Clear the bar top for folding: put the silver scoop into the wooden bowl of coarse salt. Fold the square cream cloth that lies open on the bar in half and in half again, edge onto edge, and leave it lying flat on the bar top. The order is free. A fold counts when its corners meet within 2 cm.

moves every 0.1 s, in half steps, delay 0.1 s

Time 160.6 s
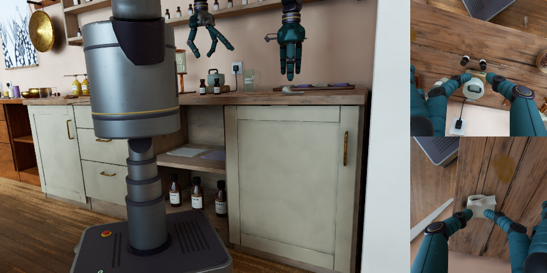C512 R603509601500600500528500596029t500469732i537664706m500527735r463664707e542350538 L499471686500600500404500530040t500535732i537336706m500467735r463336707e431304646

R491532498t500505499i500497503m500490497r500498502
R497532497t500501500i500501500m500499500r500500499
R500528498t500501500i500501500m500502500
R498522498r500502498
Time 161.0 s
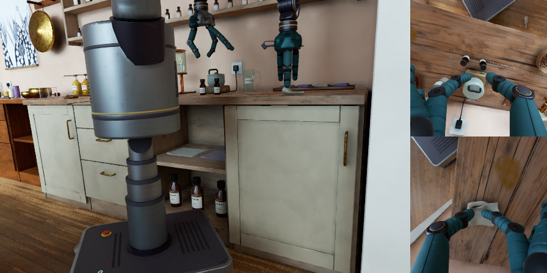C512 R600517601500600500528500596017t500474731i537663707m500520733r463663708e544354541 L499470686500600500404500530040t500535732i537336706m500467735r463336707e431304646

R496518499r500506494
R497516497r500506494
R499508496r500506494
Rr500504496
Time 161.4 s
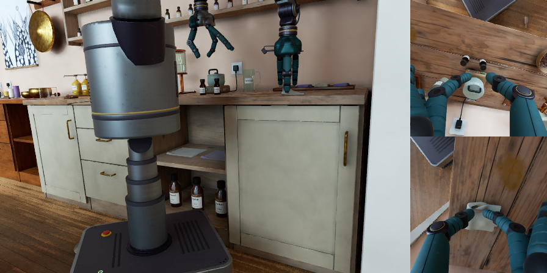C512 R600523601500600500528500596022t500474732i537663708m500524734r463659711e545358542 L499470686500600500404500530040t500535732i537336706m500467735r463336707e431304646

Rr500504496
R498496498m500500501
Rr500504496
Rr500504496
Rr500504496
R496496499r500504496
